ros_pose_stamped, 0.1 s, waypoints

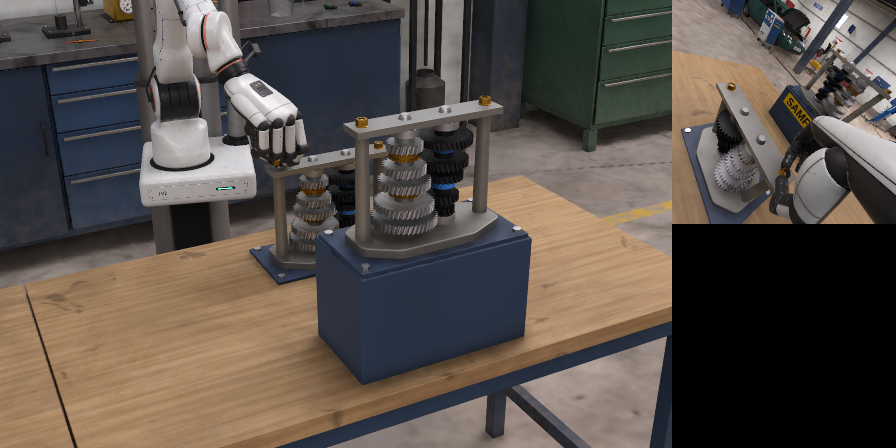R 647 209 1022, 0 1 -100, 70 72 0, 3, tips 25 48 155, 26 82 157, 9 64 101, -14 58 91, -30 57 82. Base. Camera 2315 79 1676, -90 13 -43, 16 99 -2
pose: {position: {x: 0.6472, y: 0.2086, z: 1.0223}, orientation: {x: -0.375, y: -0.927, z: -0.002, w: 0.003}}
gripper: {position: 0.0035}
thumb: {thumb_x: 0.0254, thumb_y: 0.0478, thumb_z: 0.1551}
index: {index_x: 0.0261, index_y: 0.0817, index_z: 0.1569}
middle: {middle_x: 0.0092, middle_y: 0.0635, middle_z: 0.1012}
ring: {ring_x: -0.0136, ring_y: 0.0581, ring_z: 0.0910}
little: {little_x: -0.0302, little_y: 0.0568, little_z: 0.0817}
base: {forward: 0.0000, left: 0.0000, turn_left: 0.000}

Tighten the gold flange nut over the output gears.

pose: {position: {x: 0.6478, y: 0.2083, z: 1.0236}, orientation: {x: -0.375, y: -0.927, z: 0.001, w: -0.004}}
gripper: {position: 0.0070}
thumb: {thumb_x: 0.0265, thumb_y: 0.0444, thumb_z: 0.1552}
index: {index_x: 0.0254, index_y: 0.0856, index_z: 0.1569}
middle: {middle_x: 0.0092, middle_y: 0.0635, middle_z: 0.1013}
ring: {ring_x: -0.0137, ring_y: 0.0585, ring_z: 0.0907}
little: {little_x: -0.0298, little_y: 0.0568, little_z: 0.0813}
base: {forward: -0.0001, left: 0.0000, turn_left: 0.000}
